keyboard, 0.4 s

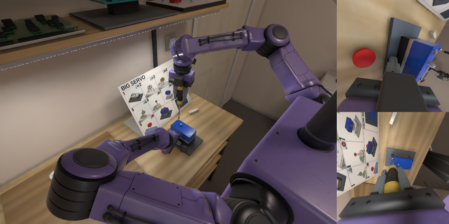R 55 418 553, 0 100 0, 92 0 -38, 30. L 49 634 459, 42 77 48, 52 -64 57, 0. Base. Camera 1523, 0 68 73, 100 -1 0

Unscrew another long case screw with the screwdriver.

R> e49 x9
